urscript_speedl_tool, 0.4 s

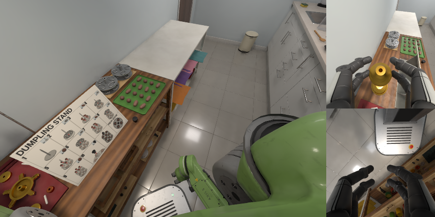R 110 829 138, 0 100 0, -94 0 -35, 29, tips 18 -23 147, 18 23 146, -18 23 146, -18 -23 147. L -676 333 289, 14 57 81, 99 0 -17, 39, tips 18 28 146, 18 -28 146, -18 -32 147, -18 32 147. Base. Head -21 52. Camera 1534, 0 79 61, 100 0 0

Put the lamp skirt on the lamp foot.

speedl(in_tool([0.000, 0.000, 0.000, 0.00, 0.00, 0.00]), a=5) # right
rq_move(196) # right
set_thumb([0.000, 0.000, 0.000]) # right
set_index([0.000, 0.000, 0.000]) # right
set_middle([0.000, 0.000, 0.000]) # right
set_ring([0.000, 0.000, 0.000]) # right
speedl(in_tool([0.011, -0.001, 0.054, 0.00, 0.00, 0.00]), a=5) # left
rq_move(175) # left
set_thumb([0.000, 0.000, 0.000]) # left
set_index([0.000, 0.000, 0.000]) # left
set_middle([0.000, 0.000, 0.000]) # left
set_ring([0.000, 0.000, 0.000]) # left
set_base([0.000, 0.000, 0.000])
set_head([0.00, 0.00])
